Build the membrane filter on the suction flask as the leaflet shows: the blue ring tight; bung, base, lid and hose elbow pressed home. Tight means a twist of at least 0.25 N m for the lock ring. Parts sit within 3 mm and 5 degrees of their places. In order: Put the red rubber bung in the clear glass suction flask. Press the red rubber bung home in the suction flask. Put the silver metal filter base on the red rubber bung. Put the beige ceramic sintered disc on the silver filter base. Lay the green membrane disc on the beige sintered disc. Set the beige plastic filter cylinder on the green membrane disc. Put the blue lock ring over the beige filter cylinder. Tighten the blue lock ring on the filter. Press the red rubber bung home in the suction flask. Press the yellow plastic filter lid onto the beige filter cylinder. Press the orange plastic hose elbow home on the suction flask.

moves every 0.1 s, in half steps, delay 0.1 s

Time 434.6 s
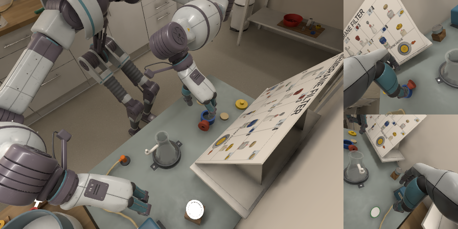C553 R460632282500600500598500482069t521513653i530603655m506603655e346619339 L516637357507599511420499560043t522486653i522398655m509446593e542601469

L509568500506480494500t500499500i500501500
L503564499t500496500i500505500m500500498
L505552498t500499500i499500500m500499500e494520499
L504538500m500500501
L501528503i500498500
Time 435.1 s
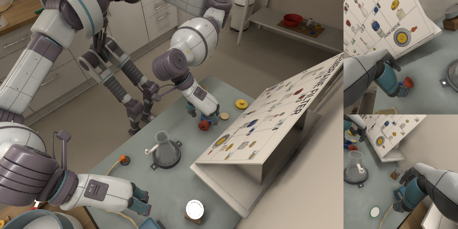C553 R460632282500600500598500482069t521513653i530603655m506603655e346619339 L519651357508598515414500551039t521483653i522402655m509446592e540607467

L497514501
hold
hold
hold
L500500500500498500500
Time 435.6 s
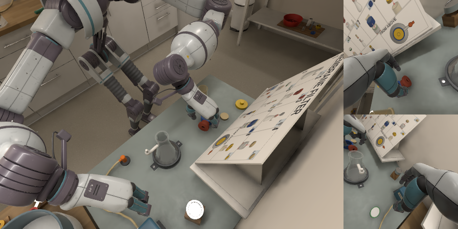C553 R460632282500600500598500482069t521513653i530603655m506603655e346619339 L519654358509598515414500551041t521484653i521400655m509446593e540608468

hold
L500500500
L500502500
L500506500
L501514503
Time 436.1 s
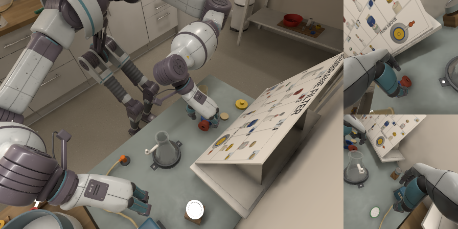C553 R460632282500600500598500482069t521513653i530603655m506603655e346619339 L519655358509598515413500550041t521484653i521400655m509446593e539608468

L501520503
L503524504
L501528503
L501528503
L499526502
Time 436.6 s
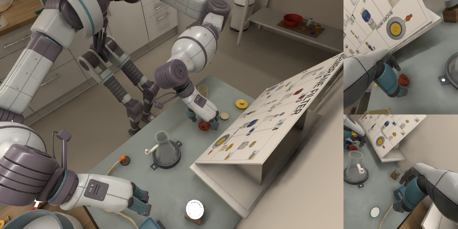C553 R460632282500600500598500482069t521513653i530603655m506603655e346619339 L519660358508598515414500550041t521484653i521400655m509446593e539611469

L502520501e503504504
L502518501
L502510501
hold
hold
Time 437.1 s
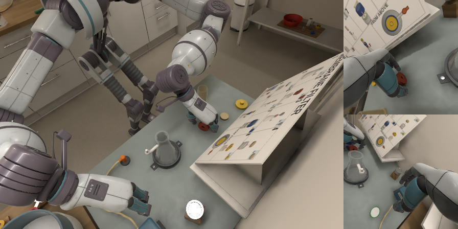C553 R460632282500600500598500482069t521513653i530603655m506603655e346619339 L519664359509598515413500550041t521484653i522400655m509446593e539613469

Lt500498500i500502500
Lt500495500i500505500
Lt500491500i500508500
Lt500496500i500505500
Lt500496500i500505500
Lt500497500i500504500
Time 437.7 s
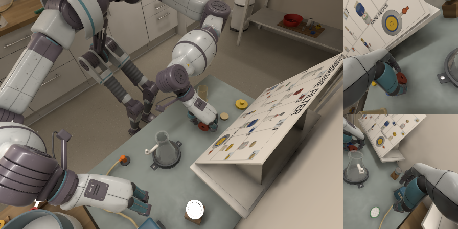C553 R460632282500600500598500482069t521513653i530603655m506603655e346619339 L519664359509598515413500550031t521477653i522407655m509446593e539613469

Lt500497500
Li500503500
Lt501494499i501508499m500500497
Lt500499500i500501500m500499500
Lt500499500i500499500m500500501
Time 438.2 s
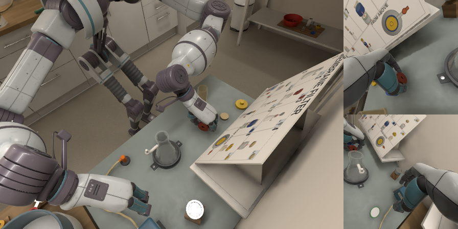C553 R460632282500600500598500482069t521513653i530603655m506603655e346619339 L519664359509598515413500550025t521474653i522412655m509446591e539613469

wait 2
Lt500497500i500504500
Lt501491499i501509499m500500497
Lt501486497i502514497m500501496
Li502512497m500501496
Lt500491498i501509498m500500496
Lt501493499i501507499m500500496
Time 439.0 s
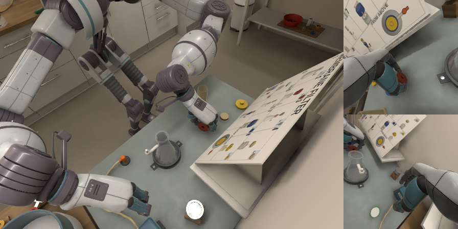C553 R460632282500600500598500482069t521513653i530603655m506603655e346619339 L519664359509598515413500550022t521472653i523413655m509447589e539613469

Li501508499m500500496
Lt501492499m500500496
Lm500500496
hold
Lt500494499i500506499m500499497
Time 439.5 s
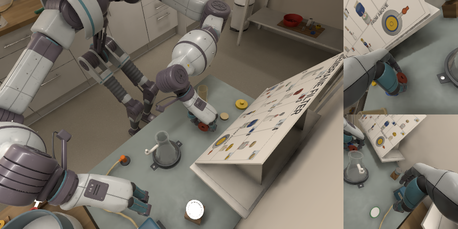C553 R460632282500600500598500482069t521513653i530603655m506603655e346619339 L519664359509598515413500550023t521473653i522412655m509446583e539613469

Lt500495499i500505499
L498496499m500498499
L498494499
L498490499i501506499
L498490499t501493499i501507499
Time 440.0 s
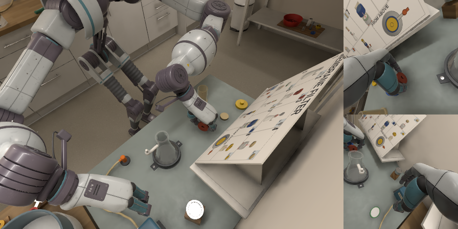C553 R460632282500600500598500482069t521513653i530603655m506603655e346619339 L519664358509598515413500550025t521473653i522412655m509444580e539613469

Lm500500499
Lt501492499i501508499
hold
hold
Lt500493499i501507499
Lt500495499i501505499m500500501
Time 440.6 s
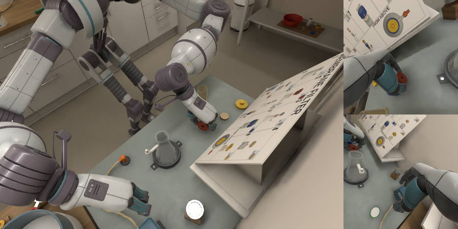C553 R460632282500600500598500482069t521513653i530603655m506603655e346619339 L519663358509598515413500550024t521473653i522412655m509444579e539612469

Lm500500502
Lt500496500i500504499m500501503
Lt500495499i500505499m500501503
Lt501493499i501506499
Lm500500499
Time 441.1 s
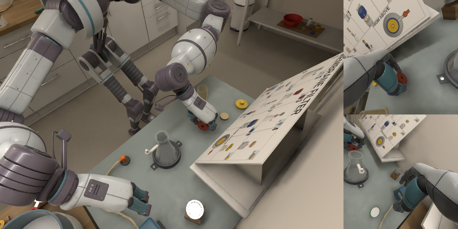C553 R460632282500600500598500482069t521513653i530603655m506603655e346619339 L519663358509598515413500550024t521473653i522412655m509445583e539612469

Li501507499m500499498
Lt500493499m500499497
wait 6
Li501506499
Lt501494499m500500501
hold
Lt501493499
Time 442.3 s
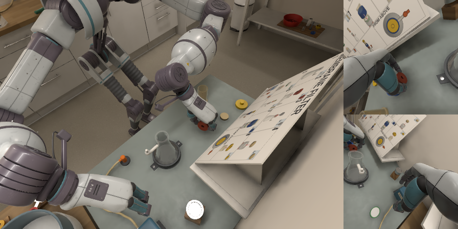C553 R460632282500600500598500482069t521513653i530603655m506603655e346619339 L519663358509598515413500550024t521473653i523413655m509444580e539612469

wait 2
Lt501489498i501511498
Lt502483497i502516497
Li502517496m500500499
Lt501483496
Lt501484497
Li502515497m500500499
hold
Lt501485497i502514497
Lt501486497
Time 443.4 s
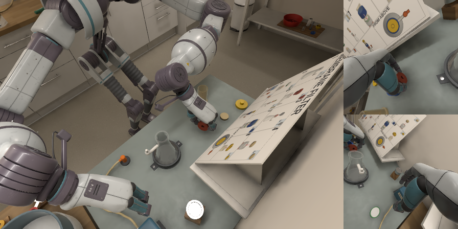C553 R460632282500600500598500482069t521513653i530603655m506603655e346619339 L519663358509598515413500550023t521472653i522413655m509444579e539612469

Li502513497
Lt501487497
L500498500
L500494500t501486497i502514497
L502488501t501484497i502516497
L500480500t501483497
L498472499
L496464500
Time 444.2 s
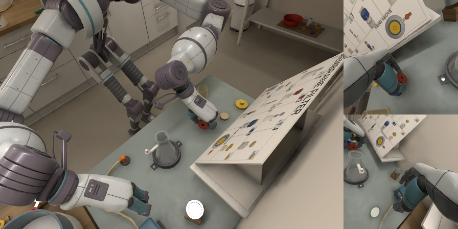C553 R460632282500600500598500482069t521513653i530603655m506603655e346619339 L519659358509599515414500550023t521472653i522413655m509444579e540611469

L497460501t501486497i502515496
L499460502493502505500t502487498i502513497e512484511
L499458502484502512500t502488498i502512497
L503458504478502515500t501487498i502513498
L500460504478502515500t501486497i502514497
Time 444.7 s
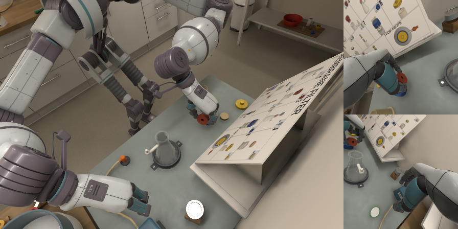C553 R460632282500600500598500482069t521513653i530603655m506603655e346619339 L518649358503600506414499551024t522472653i523413655m509444579e543609472

L502460505478504515500t501485497
L501460503477504517500t501486497
L501460503477502517500e518514542
L496462503477502517500i502513497
L491462500477502517500
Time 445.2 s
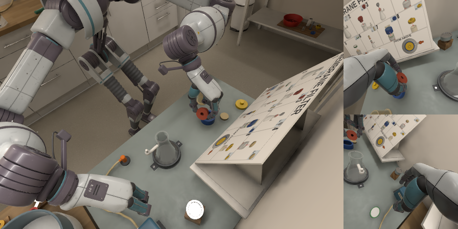C553 R460632282500600500598500482069t521513653i530603655m506603655e346619339 L517640358490599489416498553023t522472653i523413655m509444579e546612481

L488466496477502517500
L484468491477504517500i501514497
L482472488477504517500t501485497i501515497
L481474485475504516500e499528518
L479478484475502516500
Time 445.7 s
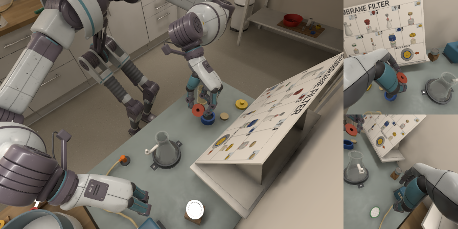C553 R460632282500600500598500482069t521513653i530603655m506603655e346619339 L513631356476592470417497556023t521472653i522413655m509444579e548618487

L477482483477502517500
L475484480477502517500
L475488480477504517500
L475490480475502516500
L476490482475502516500e486542513
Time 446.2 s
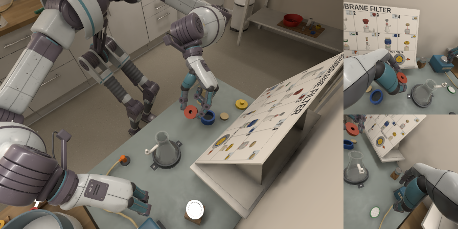C553 R460632282500600500598500482069t521513653i530603655m506603655e346619339 L507626350463581454419497559023t521472653i522413655m509444579e546627490

L474492481477502517500t501486497i502514497
L474490481477504517500
L470490479477504517500
L470492479475502516500
L470494479475502516500
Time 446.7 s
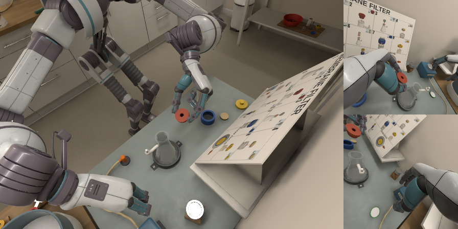C553 R460632282500600500598500482069t521513653i530603655m506603655e346619339 L499623344450562439421497562023t521472653i522413655m509444579e540640491

L472498480475502516500
L471498478477502517500e467550503
L469502477477502517500
L467504477477502517500
L467510477478502515500
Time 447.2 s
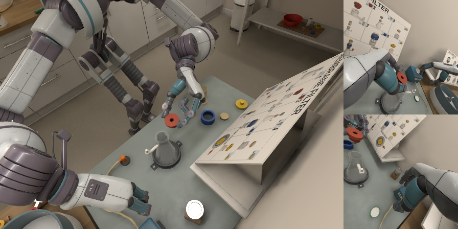C553 R460632282500600500598500482069t521513653i530603655m506603655e346619339 L492621339442544431423499564023t521472653i522413655m509444579e533650491

L471514478483502511500
L473518479490500506500
L476520482
L482516488497500501500
L489510492e495504497
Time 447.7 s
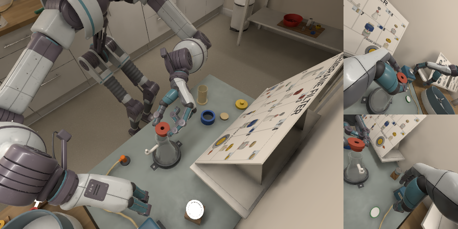C553 R460632282500600500598500482069t521513653i530603655m506603655e346619339 L485625333439533428423500564023t521472653i522413655m509444579e523660489

hold
hold
hold
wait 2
L500504500
L499506502
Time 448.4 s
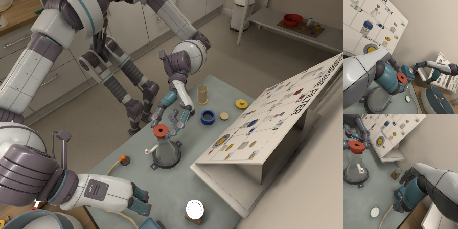C553 R460632282500600500598500482069t521513653i530603655m506603655e346619339 L484625333439533428424500565023t521472653i522413655m509444579e523661489

L499508502
L499506502
L501506503
L501508503
L501508503
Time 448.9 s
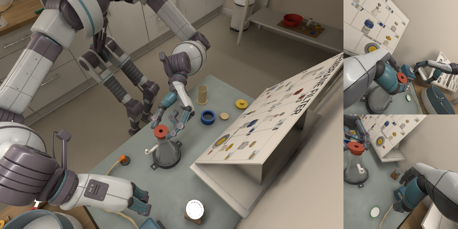C553 R460632282500600500598500482069t521513653i530603655m506603655e346619339 L484627333439533428424500565023t521472653i522413655m509444579e522662490

L499508502
L499506502
L500508500
L500508500
L500508500
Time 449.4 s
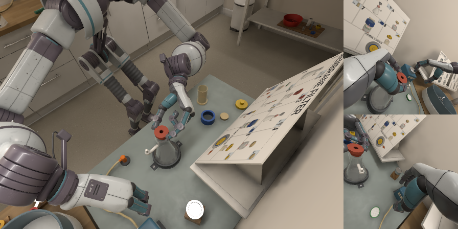C553 R460632282500600500598500482069t521513653i530603655m506603655e346619339 L484629333439533428424500565023t521472653i522413655m509444579e522663491

L500508500
L500510500
L500510500
L500500500
hold
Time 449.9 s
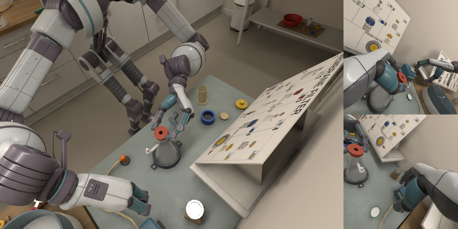C553 R460632282500600500598500482069t521513653i530603655m506603655e346619339 L483630333439532428424501565023t523472653i523413655m509444579e521663491

hold
hold
hold
hold
hold
L501500498
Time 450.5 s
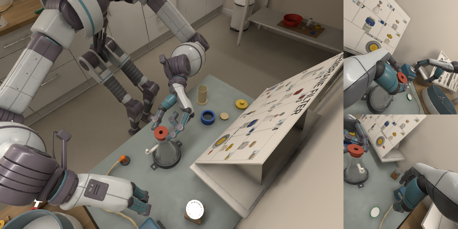C553 R460632282500600500598500482069t521513653i530603655m506603655e346619339 L483630333439533428424500565023t522472653i522413655m509444579e521663491

L503496499
L503496499498500504500
L503496499492500507500t500485497i502515497
L500502500492500507500
L500504500
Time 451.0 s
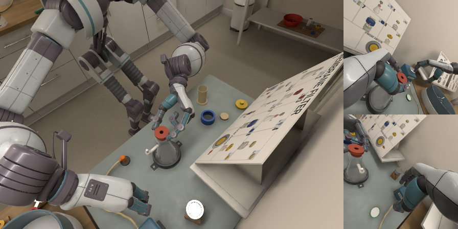C553 R460632282500600500598500482069t521513653i530603655m506603655e346619339 L484629333438530427424500565023t521472653i522413655m509444579e520664491

hold
L500504500
L500506500
L500508500t502486498
L501510498
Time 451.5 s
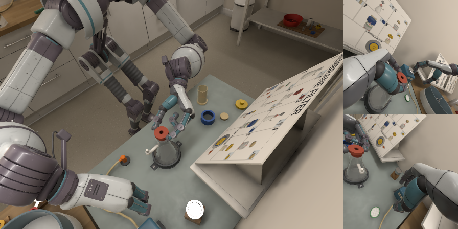C553 R460632282500600500598500482069t521513653i530603655m506603655e346619339 L484630333438527427424500565023t521472653i522413655m509444579e519666492

L500506500
L500506500t502487497i502513497
Li501511498
L500504500t501488498
Lt501487498i502512498
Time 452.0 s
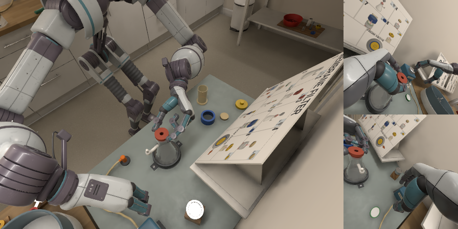C553 R460632282500600500598500482069t521513653i530603655m506603655e346619339 L484632333438527427424500565024t521472653i522413655m509444579e518667493

L500504500i502513497
L500504500
Lt501488498i501512498
L500504500
L500504500
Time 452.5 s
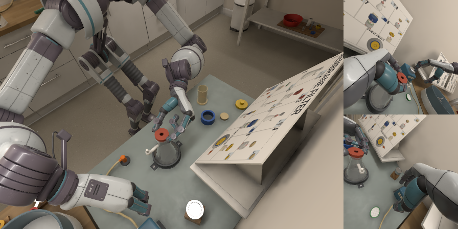C553 R460632282500600500598500482069t521513653i530603655m506603655e346619339 L484633333438527427424500565024t521473653i522413655m509444579e518667493

L500506500t501489498i502511498
L500504500t501490498i502510498
L500506500t501491498i501509498
hold
Lt500490498
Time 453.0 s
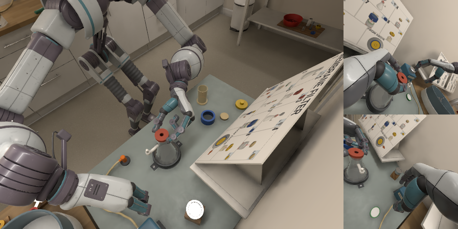C553 R460632282500600500598500482069t521513653i530603655m506603655e346619339 L484634333438527426424500565024t522473653i523413655m509444579e517668493

Lt500487498i502512498
Lt500485497i502515497
hold
Lt500491498i501509498
Lt500499500i500501500
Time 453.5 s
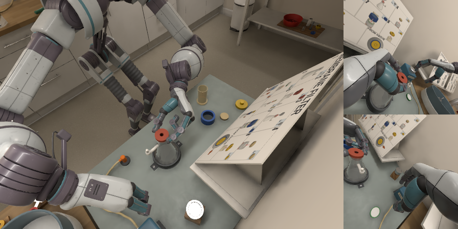C553 R460632282500600500598500482069t521513653i530603655m506603655e346619339 L484634333438527426424500565024t522472653i523413655m509444579e517668493

Lt500501500i500499500
hold
Lt500501500i500499500
Li500499500
Lt500504500i500496500
Lt499508500i499492500m500501506
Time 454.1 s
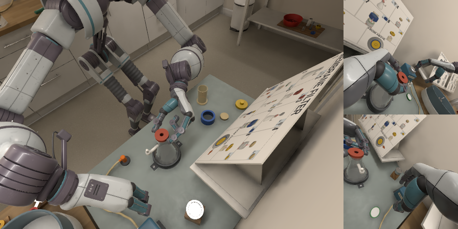C553 R460632282500600500598500482069t521513653i530603655m506603655e346619339 L484634333438527427424500565027t523475653i523410655m509444579e517668493

Lt499507500m500500507
Lt499503500m500500507
Lm500500507
Lm500501506
Lm500501505
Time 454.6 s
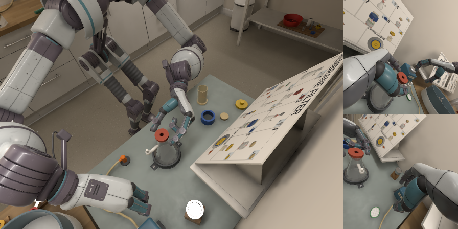C553 R460632282500600500598500482069t521513653i530603655m506603655e346619339 L484634333438527427424500565037t521482653i522403655m509445589e517668493

hold
Lm500500501
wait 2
L501490498507502495500
L501480498513506489500e543452484
L501472498515506485500
L500476500517506486500
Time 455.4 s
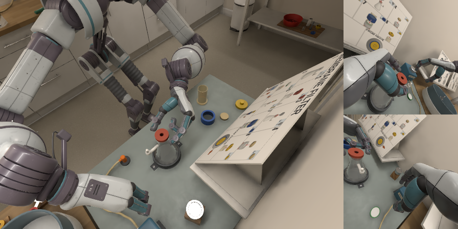C553 R460632282500600500598500482069t521513653i530603655m506603655e346619339 L484632333438532429425500566037t521481653i522403655m509446593e521664492

L500472500517508486500e546434477
L501472498514508487500
L501482498509504491500
L500494500
hold
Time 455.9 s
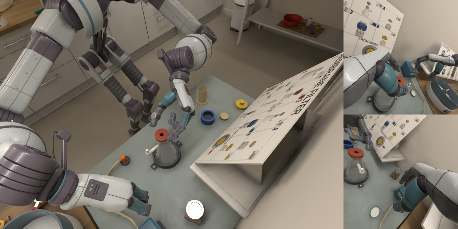C553 R460632282500600500598500482069t521513653i530603655m506603655e346619339 L484627333439547436428500569037t521481653i522403655m509446593e530650487

hold
L500498500504502497500t500496500i500504500
L498498499507504492500t500495500i500505500
L497494496510504485500t500495500i500506500
L497494496514504483500t500496500i501506500e526446478
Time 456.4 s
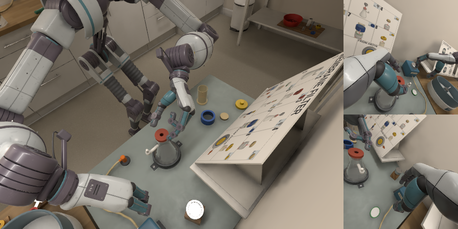C553 R460632282500600500598500482069t521513653i530603655m506603655e346619339 L484627333440553440429501571030t521477653i522408655m509446593e532646485

L497492496517506477500t500496500i501507500
L497494496520508475500t500496500i501507500
L496492495521508473500t500496500i501506500
L494490494521508473500t500496500i501506500
L494490494521508473500t500495500i500506500
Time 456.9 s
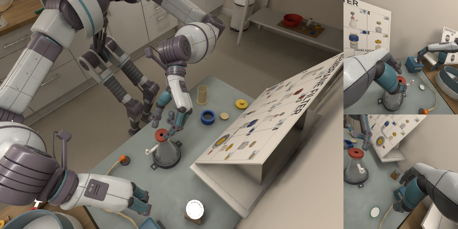C553 R460632282500600500598500482069t521513653i530603655m506603655e346619339 L483626333450573453434503575019t522471653i523418655m509446593e538630477

L496490495522508471500t500495500i500506500
L496490495521508473500t500495500i501506500e506420460
L497492494521508473500t500495500i501506500
L495494493521510473500t500495500i501506500e501406460
L492498493521510473500t500495500e500390462
